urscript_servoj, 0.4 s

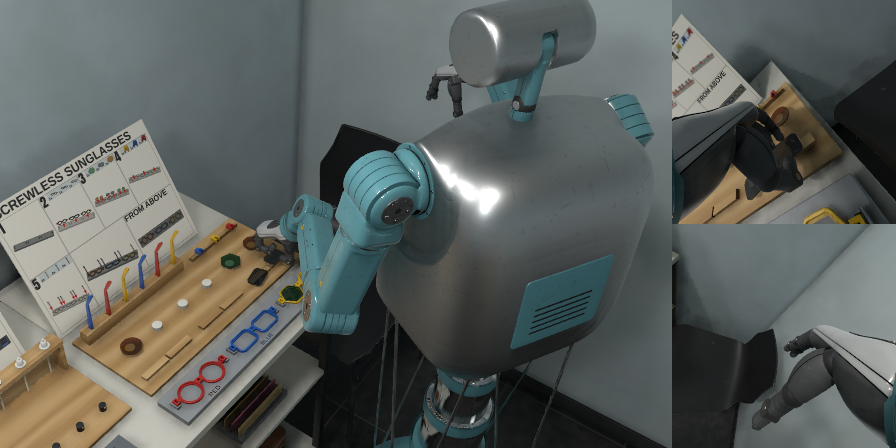R joints 35 10 -12 119 9 -112 16, 485 -201 308, 0 0 -100, 100 0 0, 96, tips 15 -12 123, 21 106 124, 4 106 125. L joints 8 10 -20 92 -19 -71 56, 451 237 22, 0 0 -100, -84 -54 0, 17, tips 17 -23 107, 17 -68 108, 6 -43 73. Torso joints 425. Base. Camera -757 772 1264, 66 -38 -65, -45 -89 7
servoj([0.6037, 0.1708, -0.2030, 2.0793, 0.1588, -1.9483, 0.2788]) # right
rq_move(0) # right
set_thumb([0.015, -0.012, 0.123]) # right
set_index([0.021, 0.106, 0.124]) # right
set_middle([0.004, 0.106, 0.125]) # right
servoj([0.1330, 0.1747, -0.3435, 1.6078, -0.3325, -1.2393, 0.9861]) # left
rq_move(209) # left
set_thumb([0.017, -0.023, 0.107]) # left
set_index([0.017, -0.068, 0.108]) # left
set_middle([0.006, -0.043, 0.073]) # left
set_torso([0.425])
set_base([0.000, 0.000, 0.0000])

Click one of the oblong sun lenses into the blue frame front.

servoj([0.6018, 0.1710, -0.2030, 2.0790, 0.1585, -1.9457, 0.2788]) # right
servoj([0.1539, 0.2319, -0.3983, 1.6570, -0.2856, -1.3014, 1.0240]) # left
rq_move(250) # left
set_thumb([0.017, -0.027, 0.105]) # left
set_index([0.018, -0.063, 0.107]) # left
set_middle([0.006, -0.044, 0.068]) # left
set_torso([0.426])
set_base([0.000, 0.000, -0.0003])
